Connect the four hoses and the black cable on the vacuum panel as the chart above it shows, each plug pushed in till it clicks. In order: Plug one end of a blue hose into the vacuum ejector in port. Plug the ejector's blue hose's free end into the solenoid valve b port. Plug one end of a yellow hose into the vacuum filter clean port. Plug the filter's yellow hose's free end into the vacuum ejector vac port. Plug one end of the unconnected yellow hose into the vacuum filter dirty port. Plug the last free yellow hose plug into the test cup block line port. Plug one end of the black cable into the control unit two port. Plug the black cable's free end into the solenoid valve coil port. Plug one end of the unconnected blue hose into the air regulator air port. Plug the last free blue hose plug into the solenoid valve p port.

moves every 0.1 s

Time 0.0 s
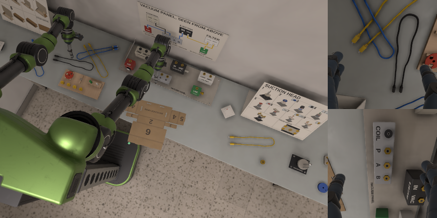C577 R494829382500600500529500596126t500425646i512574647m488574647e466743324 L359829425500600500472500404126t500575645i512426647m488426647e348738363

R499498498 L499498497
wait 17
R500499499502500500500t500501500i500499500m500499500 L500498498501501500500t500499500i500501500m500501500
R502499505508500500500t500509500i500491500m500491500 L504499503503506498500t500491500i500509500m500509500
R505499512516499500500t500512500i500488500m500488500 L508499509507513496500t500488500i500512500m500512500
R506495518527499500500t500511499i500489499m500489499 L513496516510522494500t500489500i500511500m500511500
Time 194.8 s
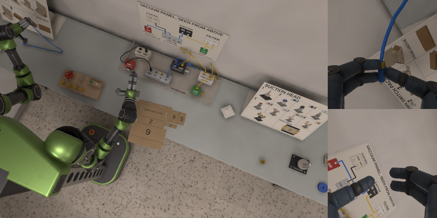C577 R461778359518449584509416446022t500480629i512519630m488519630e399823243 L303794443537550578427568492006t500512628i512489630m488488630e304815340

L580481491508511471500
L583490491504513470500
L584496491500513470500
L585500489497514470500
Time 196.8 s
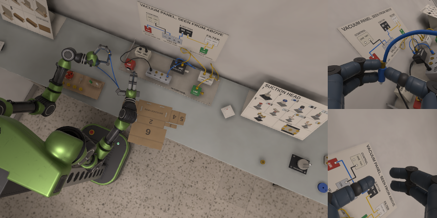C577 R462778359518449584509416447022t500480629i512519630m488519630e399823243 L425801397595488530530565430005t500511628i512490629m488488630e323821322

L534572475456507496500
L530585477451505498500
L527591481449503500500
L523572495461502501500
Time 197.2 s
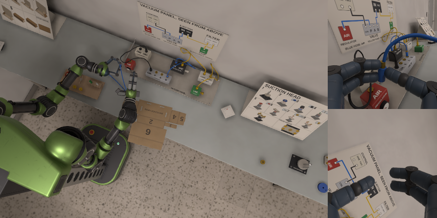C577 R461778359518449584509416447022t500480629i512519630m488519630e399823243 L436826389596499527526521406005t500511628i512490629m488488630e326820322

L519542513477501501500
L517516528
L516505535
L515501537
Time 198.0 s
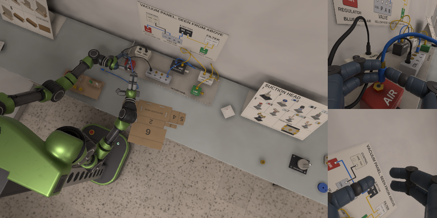C577 R462778359518449584509416447022t500480629i512519630m488519630e398823243 L447837407597504525525502403005t500511628i512490629m488488630e341807343

hold
L501499505
hold
hold
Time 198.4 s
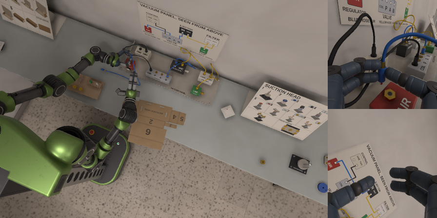C577 R462778359518449584509416447022t500480629i512519630m488519630e398823243 L449837411597505526525502403005t500511628i512490629m488488630e344804347

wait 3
L499499500
hold
L498500500
hold
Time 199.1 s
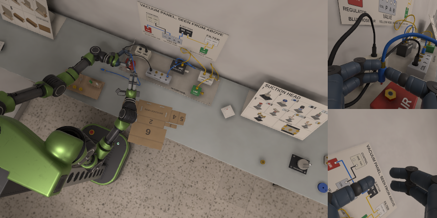C577 R462778359518449584509416446022t500480629i512519630m488519630e398823243 L449837411597505526526502403005t500511627i512490629m488488630e344803348

hold
hold
L495498488
L491498478
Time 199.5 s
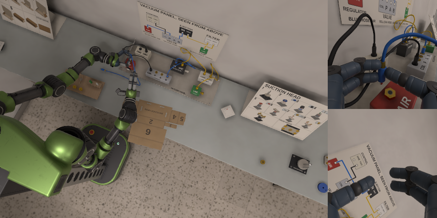C577 R462778359518449584509416447022t500480629i512519630m488519630e398823243 L448837410597505526526502403005t500511627i512490629m488488630e343804347

L490499478
L493499485
hold
hold
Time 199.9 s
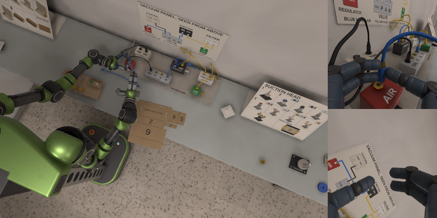C577 R461778358518449584509416446022t500480629i512519630m488519630e398823243 L446837405597505526526502403005t500511627i512490629m488488630e339809341

hold
L499499499
hold
L499499499
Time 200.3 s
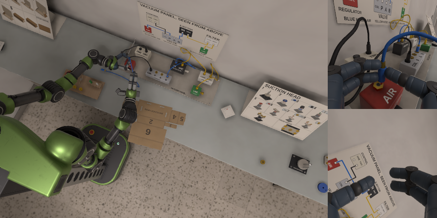C577 R462778359518449584509416447022t500480629i512519630m488519630e398823243 L446837405597505526526502403005t500511627i512490629m488488630e339809341

L500501501
L501502504
L501504504
L500504502
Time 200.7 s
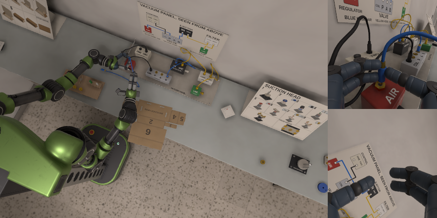C577 R462778359518449584509416447022t500480629i512519630m488519630e398823243 L447838406597505526526502403005t500511627i512490629m488488630e340808342

L499504500
L499504499
hold
hold
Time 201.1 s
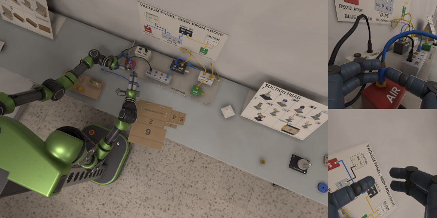C577 R461778358518449584509416446022t500480629i512519630m488519630e398823243 L447839407597505526526502403005t500511627i512490629m488488630e341807343

hold
hold
L499505499t500487492i500510495m500511494
L499507498t500483488i500513492m500515491
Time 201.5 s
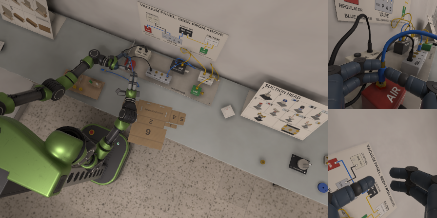C577 R461778358518449584509416446022t500480629i512519630m488519630e398823243 L447840407597505526526502403004t500511627i512489630m488488630e341807343

L498510498i500514492
L498513498
L497515498
L497516497
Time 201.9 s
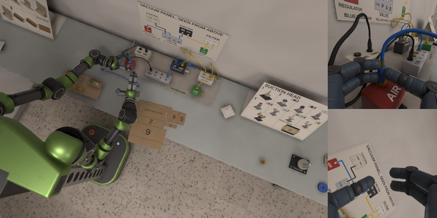C577 R461778358518448584509416446022t500480629i512519630m488519630e399822243 L447840407597504526525503403003t500509626i512489630m488488630e342806344

L497517497
hold
hold
hold
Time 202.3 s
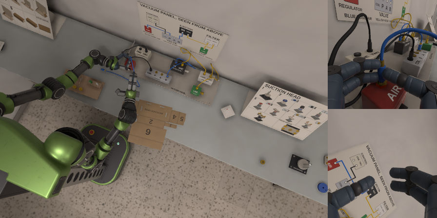C577 R461778358518448584509416446022t500480629i512519630m488519630e399823243 L447840407597503526526503403003t500508625i512489630m488488630e342806345

hold
L497512497
L498507498
L498503498
L499499499
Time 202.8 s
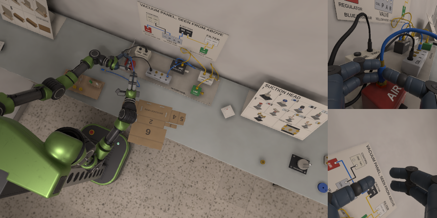C577 R461778358518448584509416446022t500480629i512519630m488519630e399823243 L447840407597504526525503403003t500508625i512489630m488488630e342806344

hold
L499499499
hold
hold
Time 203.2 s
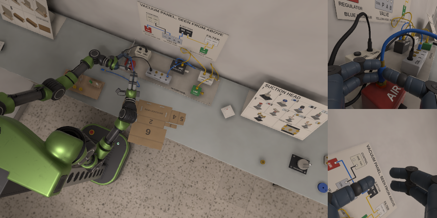C577 R462778359518449584509416447022t500480629i512519630m488519630e399823243 L447840407597505526526502403003t500508625i512489630m488488630e341807343

hold
L499499499502500498500
L498499499503500497500
L498499498505500495500
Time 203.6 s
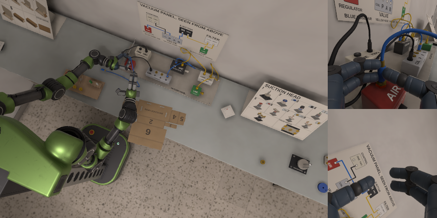C577 R462778359518449584509416446022t500480629i512519630m488519630e398823243 L447840407597503526526504403003t500508625i512489630m488488630e341807344

L498500498505500495500
L498500498504500496500
hold
hold
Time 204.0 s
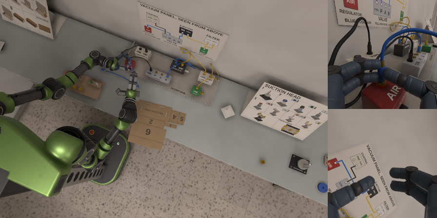C577 R462778359518449584509416446022t500480629i512519630m488519630e398823243 L447840406597498526526506404003t500508625i512489630m488488630e342806344

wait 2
L498502499
L497505499
L497508498
L497510498
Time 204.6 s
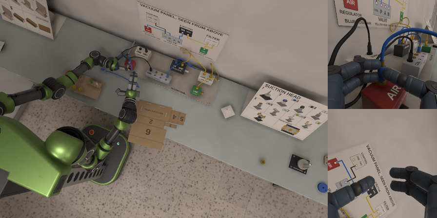C577 R461778358518448584509416446022t500480629i512519630m488519630e398823243 L447840406597497526526507404003t500508625i512489630m488488630e342806345

L497513498
L496515498
L496515498
hold
